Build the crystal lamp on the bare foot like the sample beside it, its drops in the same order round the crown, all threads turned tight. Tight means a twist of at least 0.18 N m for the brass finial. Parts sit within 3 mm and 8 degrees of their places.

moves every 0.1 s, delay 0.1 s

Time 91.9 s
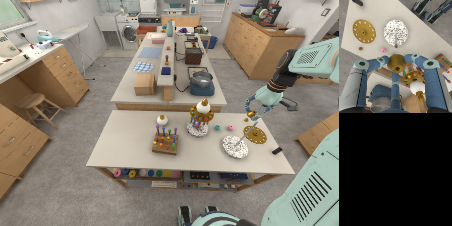C549 R600609343500600501400500500041t500475646i527515646m474515646e564518270

hold
hold
R505503493t500507497i489494496m511495496
R510505487499500500500t500502499i496498499m504498499
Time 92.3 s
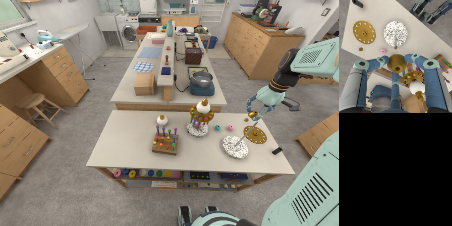C549 R601609341500600500400500500042t500475646i527515646m474515646e564517269

R511508485498500500500t500501500i499500500m501500500
R509511488t500501500i499500500m501500500
R505512493
R502511498
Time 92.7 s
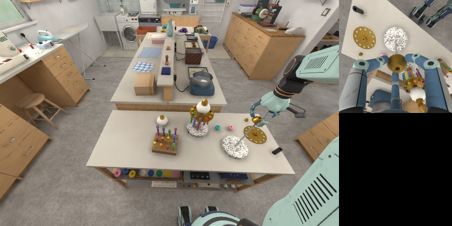C549 R605612337499600498400499500044t500474647i528516647m472516647e565517268

R500513500
R499518500m502499499
R498524500500500501500t500502499i498499499m502498499
R497527500500500503500i497498499m503498499
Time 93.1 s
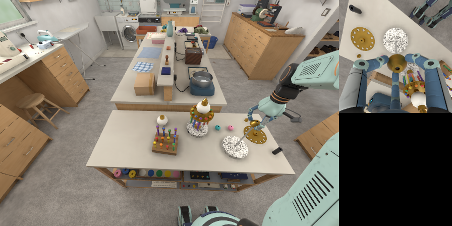C549 R605621336499600498400499500044t500474647i528516647m472515646e567519271

R498523500500500508500t500503499
R499518500501500513500t500502500m502500500
R500514499501500517500t500507498i496498499m505498499
R501513499501500518500t500510497i491495497m509495497
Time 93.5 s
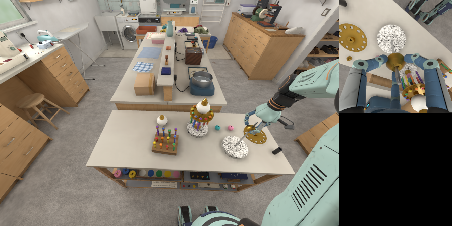C549 R604629336482598499402482500042t500471647i526514646m475514646e573523276

R502513500501500519500t500501499i499500501m500500501
R502514500501500519500
R502519500501501516500t500500499
R501525500501501511500
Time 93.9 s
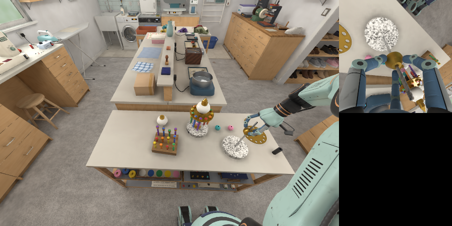C549 R605636336458591500409458500041t500469647i524514647m476514647e584531282

R500534500500500506500
R500541500t500503499
R499544500t500504500
R499544500
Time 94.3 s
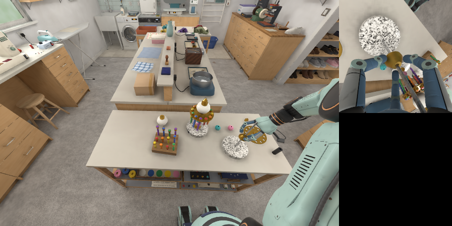C549 R605650336453588500412453500042t500470647i524514647m475514647e589537287

R499543500
R499541499t500504499
R499533500t500504499
R499522500
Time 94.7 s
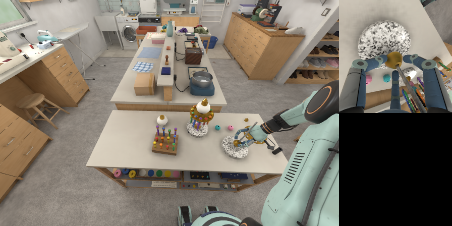C549 R605669336453588500412453501041t500471647i524514647m475514647e595549294

R499515500t500504499
R499511500
hold
Rt500503499
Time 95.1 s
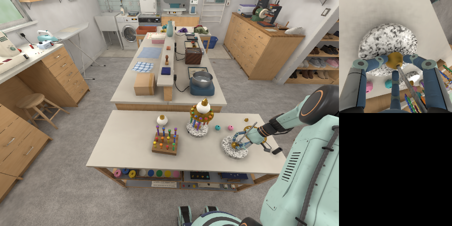C549 R605673336453588500412453500040t500473646i524514647m475514647e596552295

hold
Rt500501499
hold
R500499500t500490500i509505500m492505500
R501497500t500488500
R503494500t500488500
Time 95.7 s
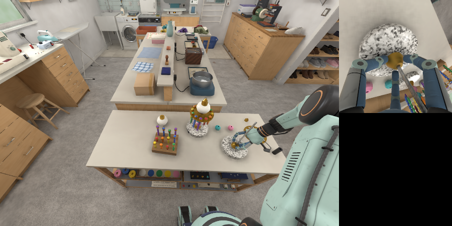C549 R605673336453588500412453500048t500469646i528516647m472516647e596552295

R505492500t500490501
R509484500t500497501
R514474500t500501501
R521471505t500503500
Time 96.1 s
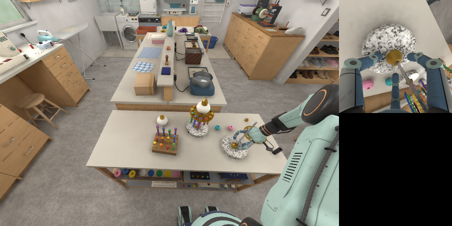C549 R607669336453588500412453500062t500459646i533519647m467519647e596550294

R527476513500502499500
R532485522500503498500
R536494531500503497500t500501500
R532500540500503497500
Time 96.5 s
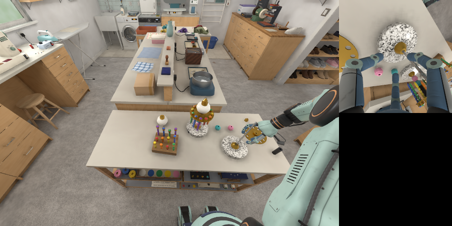C549 R621659344455589501411455503060t500461646i533519647m467519647e601553293

R523502546500504497500
R509504550500504497500
R495506552500504496500
R482508550501504496500
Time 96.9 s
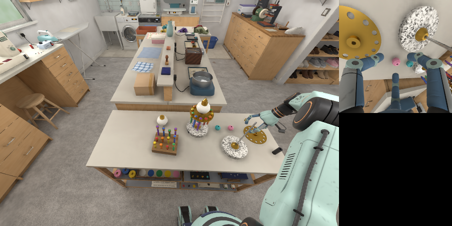C549 R628660363459591502409459508060t500462646i533519647m467519647e602570302

R472511545501504497500
R467514539501503497500
R466518532500503497500
R473519524500503498500
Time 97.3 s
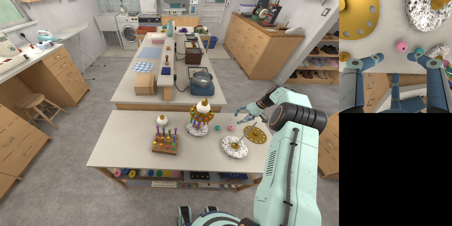C549 R618664380464593504408463512060t500462646i533519647m467519647e597577308

R483518514
R493513506501501499500
hold
hold
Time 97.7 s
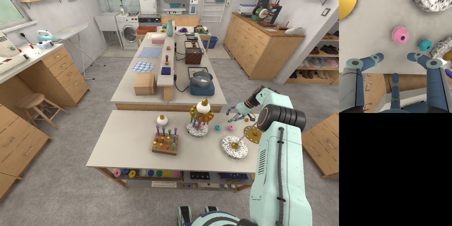C549 R610671387466594505407466515060t500462646i533519647m467519647e593583312

hold
R502500492t500502500i496498499m504498499
R504500483t500506499i492495498m509495498
R506499474t500502499i497498499m504498499
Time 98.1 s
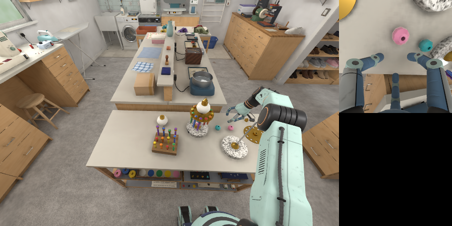C549 R611671385466594506407466515057t500463646i531518646m469518647e593578310

R507499469t500500501i501501500m498501500
R506499474t500498501i503502501m496502501
R504499483
R502500491
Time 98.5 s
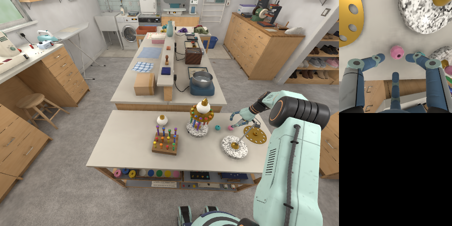C549 R613671374466594506407466515054t500464647i530517646m470517646e594570307

hold
hold
hold
R496509501t500505500i496498500m504497500
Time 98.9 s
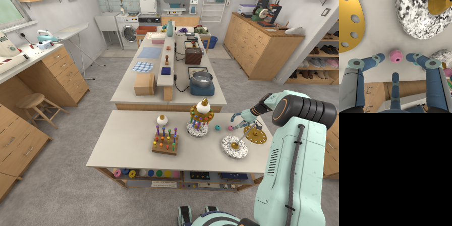C549 R614671372466594506407466515055t500464647i531518646m469518647e594568306

R492517502
R491520503t500505500i496498500m504498500
R493518502t500505500i496498500m505498500
R496512501t500505500i496498500m504498500
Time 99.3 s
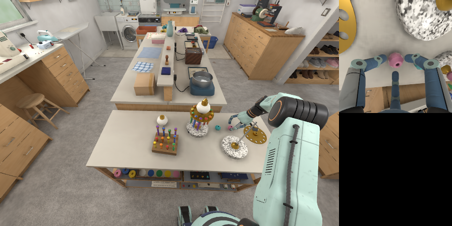C549 R611678373466594505407466515045t500470647i527516646m473515647e594571308

R498506500t500505500i496498500m504497500
Rt500505500i496497500m504497500
Rt500503500i499499500m502499500
Rt500504498i495497498m505497498
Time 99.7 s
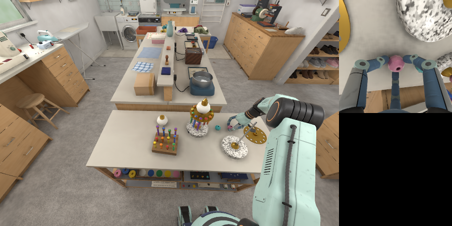C549 R610680373466594506407466515037t500475647i524514647m477513647e593573308

R500499500t500508496i490494495m511494495
R500491500t500511495i486491493m515492493
R500480499i487492494m514492494
R499467494
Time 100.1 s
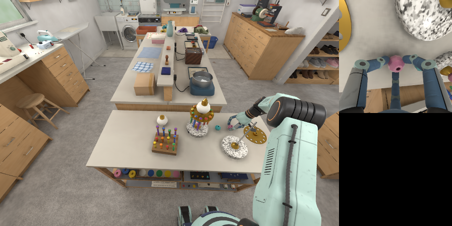C549 R610677373466594506407466515034t500476646i523513646m478513646e593571308

R498456490i487493495
R498450486
R497449484
R497449484
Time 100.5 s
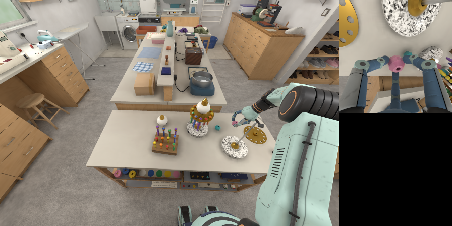C549 R609656367467594506407466515034t500476646i523513646m478513646e589553300

R497449484
R497449483
R497449482
R497449481
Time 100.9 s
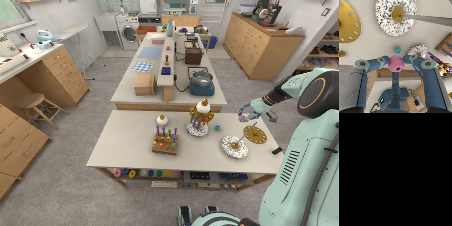C549 R608634360467594506407466515034t500476646i523513646m478513646e584538291

R497450480
R496451478
R495454475
R494462470
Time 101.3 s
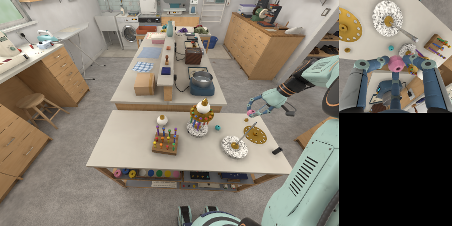C549 R606612350467594506407466515034t500476646i523513646m478513646e578527279

R494471468
R495485473i486494494
R497498480
R499502490
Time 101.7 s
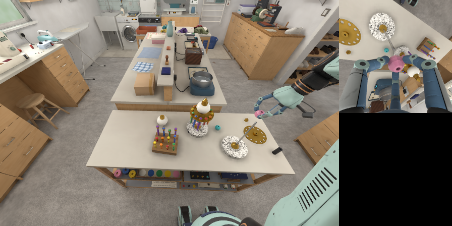C549 R604605338466594506407466515034t500476646i523513646m478513646e573520270

hold
hold
hold
hold
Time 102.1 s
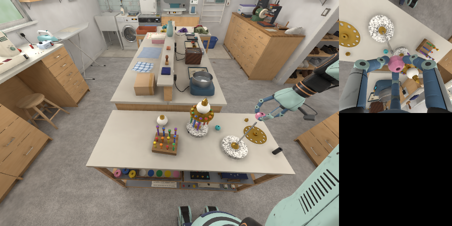C549 R604605337466594506407466515034t500476646i523514646m478513646e573520270

R500507498500500499500
R500514496
R500514497500500499500
R500512499
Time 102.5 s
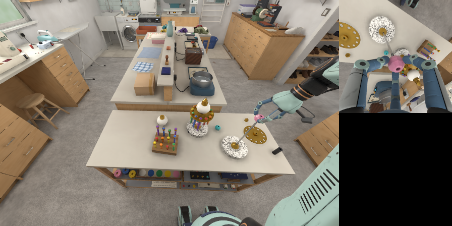C549 R604609336467594506407467515034t500476646i522514646m478513646e573520270

R500511500
R500512500
R500518500
R500526500501500501500
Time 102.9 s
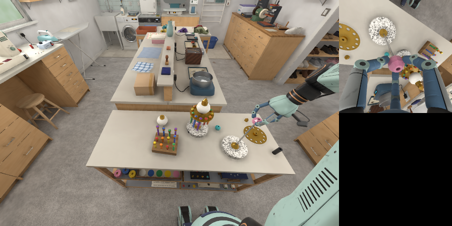C549 R604614336467594506407467515034t500476646i522514646m478513646e574521271

R501530500501500505500
R501531500501500508500
R501532500501500508500
R501532500501500508500
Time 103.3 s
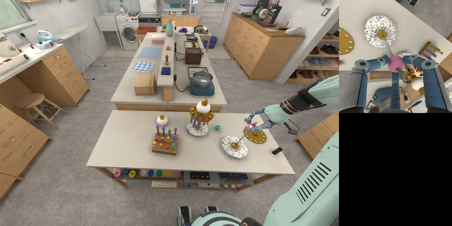C549 R604627336460591507410459514034t500476646i523514646m478513646e579525276

R500535500501500506500
R500540500
R500546500
R500549500
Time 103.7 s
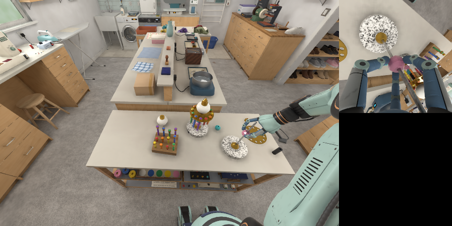C549 R604646336454588507413453514034t500477646i522514646m478513647e588534284

R500547500t500508497i487492495m514492493
R500542500
R500532500
R500521500
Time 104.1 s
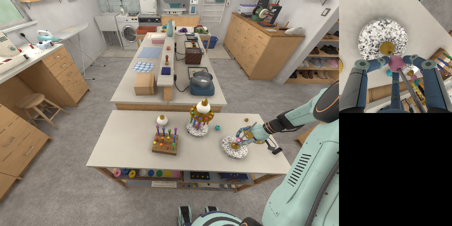C549 R604663336454588507413453514034t500476646i523514646m478513646e592542289

R500514500
R500510500
R500506500
hold
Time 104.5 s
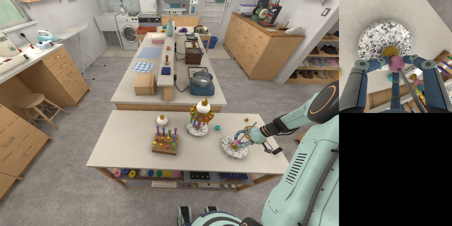C549 R604668336454589507413454514034t500477645i523514646m478514646e594546292

hold
R501497500500500501500t500505498i489494495m511493495
R504492499t500502500i496498499m504498499
R510480498t500499500i501501500m499501500
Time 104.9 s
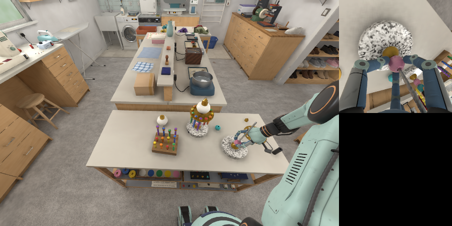C549 R605667336454588507413453514035t500477645i523515646m478514647e595546291

R517470498t500497500i503501500m498502500
R523469500500500499500t500492500i506503500m494503500
R525474505t500490501i507503500m492504500
R521486516499500498500t500491501
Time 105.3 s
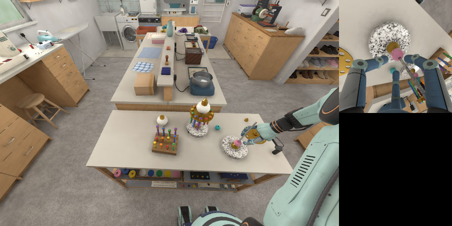C549 R612656336455589508412454514044t500472645i527517647m474516647e595542288

R514499528499500498500m496501500
R503507540499500497500
R494510548500500497500i501500500
R485512550500500497500
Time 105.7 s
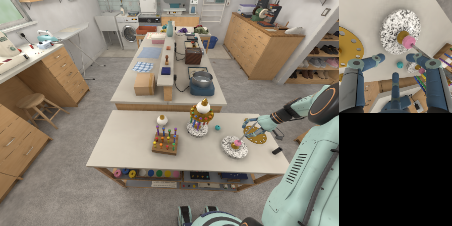C549 R616656353458591506411458514055t500465646i531518646m469518647e596551295

R478513547500501497500
R468514539500501496500
R460515528500500496500
R457517517501500497500
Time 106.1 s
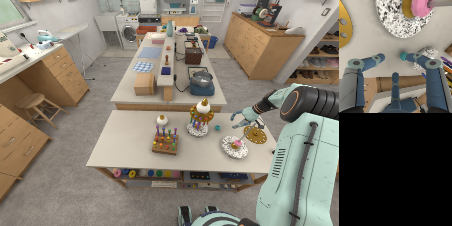C549 R603663369463593505408463515055t500465646i531518646m469518647e589558304

R460520509501500497500
R473519504
R486516501500500499500
R496509500
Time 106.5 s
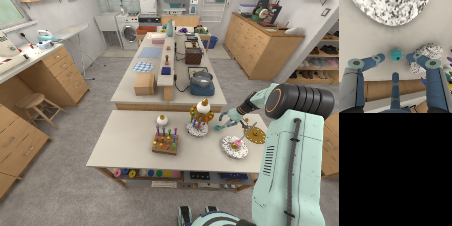C549 R591670372466594505407465514055t500465646i531518646m469518647e583558306

hold
hold
hold
R496509501t500504500i496498500m504498500
R492518502
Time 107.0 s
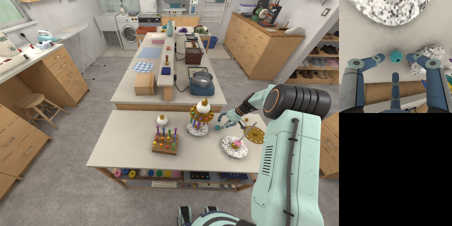C549 R591671372466594505407465514055t500465646i531518646m469518647e582559307

R491520503t500504500i496498500m504498500
R492517502t500504500i496497500m504497500
R495512501t500504500i496497500m504497500
R498506500t500504500i496498500m504497500
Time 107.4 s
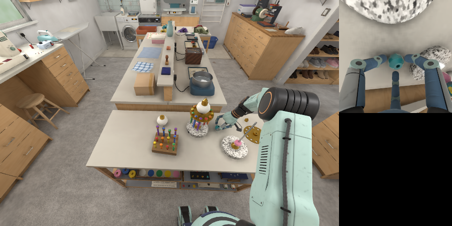C549 R587679373466594505407465514045t500470646i527516646m474515647e582563310

Rt500504500i496498500m504498500
Rt500504500i496498500m504498500
Rt500501500i499499500m502499500
Rt500504498i494496497m507496497
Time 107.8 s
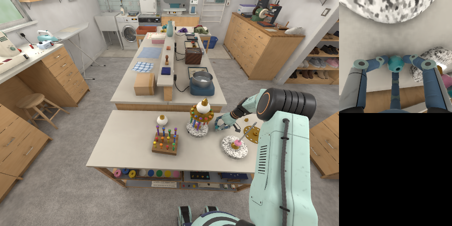C549 R587680373466594506407465514037t500474647i523514647m477513647e582564310

Rt500508497i488493495m512493495
R500499500t500510496i486492494m514492493
R500491500
R500481500
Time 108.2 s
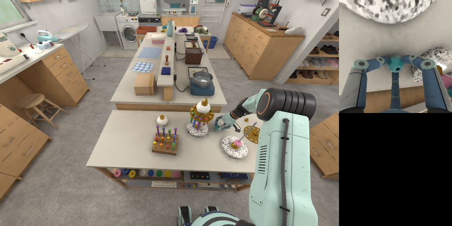C549 R587680373466594505407465514035t500474646i522512646m478512646e582564310

R500468500i487494494
R500457500
R500451500
R501449499
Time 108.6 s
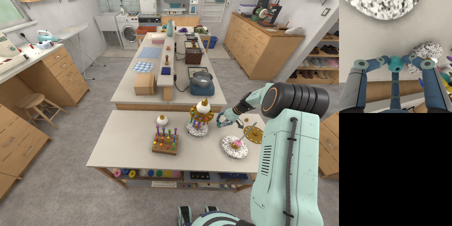C549 R587668373466594506407465514035t500474646i522512646m478512646e580556306

R502449496499500500500
R503449492
R505451487
R508452484
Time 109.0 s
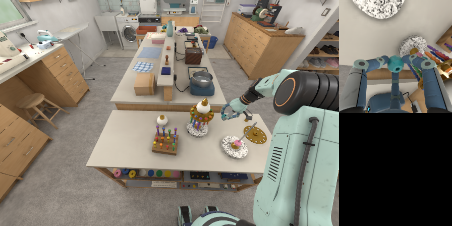C549 R588643370466594505407466515035t500474646i522512646m478512646e577541296

R509453481
R510454478
R511456476
R512457474
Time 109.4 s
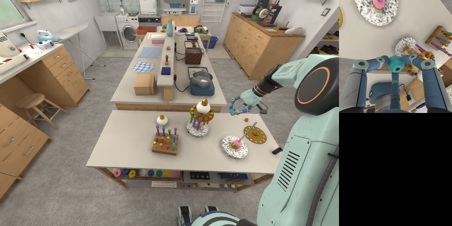C549 R592622362466594506407466515035t500474646i522512646m478512646e575530286

R514461470
R515465467
R516476465
R516486465
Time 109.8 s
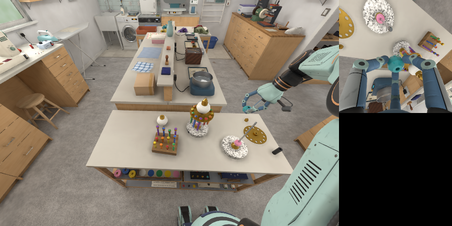C549 R597608350466594506407466515035t500474646i522512646m478512646e573524277

R513496472
R508502482
R504504492
R501502498t500510496i486495495m512493495
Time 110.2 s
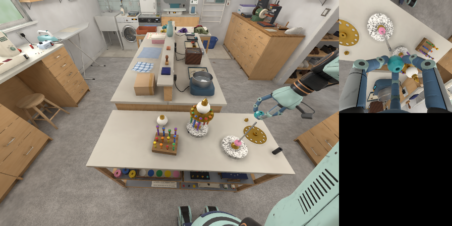C549 R603605338466594506407465515035t500474646i522512646m478512646e573520270

hold
hold
hold
hold
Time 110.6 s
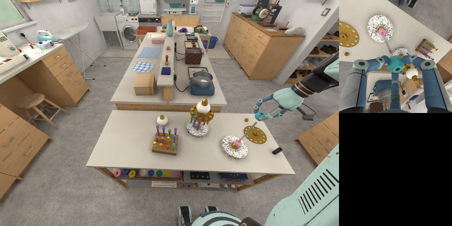C549 R603605337466594505407466515035t500475646i522513646m478512646e573520270

R501507498500500499500
R503513496
R502514497501500499500
R501512499
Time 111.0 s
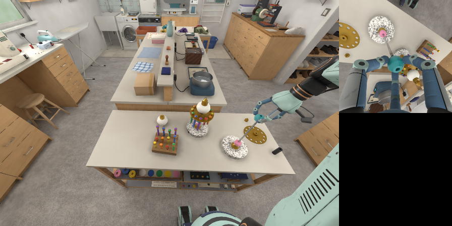C549 R604609336467594505407466515035t500475646i522513646m478512646e573520270

R500511499
R500513500
R500520500
R500527500500500502500
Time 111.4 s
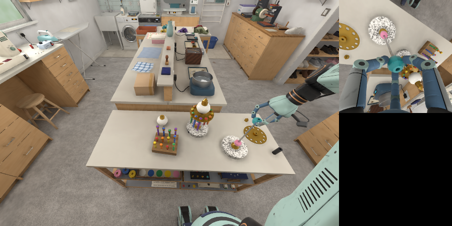C549 R604615336467594506407467514035t500475646i522513646m478512646e574520271

R501530500500500505500
R502532500501500507500
R501533500501500509500i487493494m514493494
R501534500501500509500
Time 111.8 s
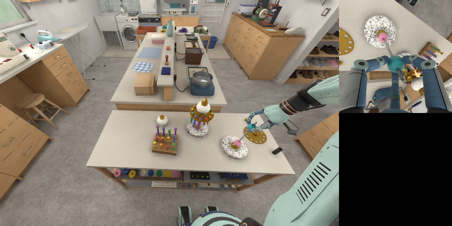C549 R604628336460591506410459514035t500475646i522513646m478512646e579525276

R500538500
R500542500
R500544500
R500544500
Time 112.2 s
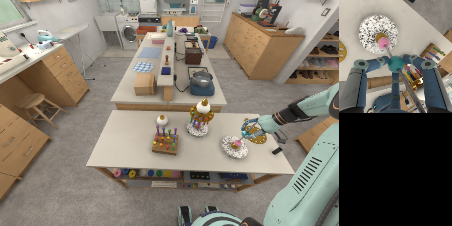C549 R604645336454588507413453514035t500475645i522513646m478513646e587533283

R500534500
R500523500
R500515500
R500510500
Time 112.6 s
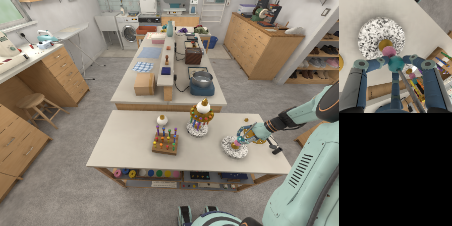C549 R604658336454589507412454514035t500476645i522513646m478513646e591540288

R500506500
hold
hold
R501497499500500501500t500506498i490494496m510494496
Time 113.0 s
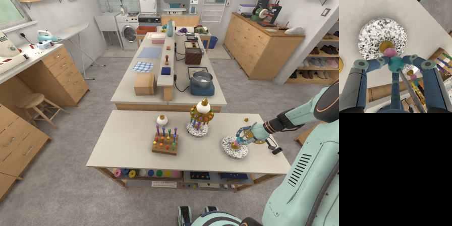C549 R604660336454589507412454514034t500476645i522514646m478513646e592541289

R504493499t500502500i496498499m504498499
R509483498t500499500i501501500m499501500
R515474498t500497500i503501500m498501500
R520474497500500498500t500494500i504502499m496502499
